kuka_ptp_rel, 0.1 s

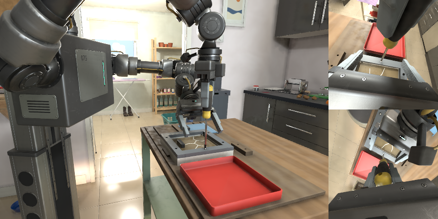R joints 135 4 -134 96 -46 41 -156, 533 -92 1104, 1 0 -100, 39 92 1, 33. L joints 86 21 -91 111 -38 -22 102, 528 -77 1007, 33 -72 -61, -91 -41 0, 110. Torso joints 730. Base. Camera 474 -670 1216, -12 97 -23, 99 12 0

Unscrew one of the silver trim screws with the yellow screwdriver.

R: PTP_REL {A1 -0.32, A2 0.30, A3 0.97, A4 -0.49, A5 -1.47, A6 0.05, A7 5.19}
R: GRIP(0.3)
L: PTP_REL {A1 0.03, A2 0.00, A3 0.01, A4 0.09, A5 -0.03, A6 -0.07, A7 0.06}
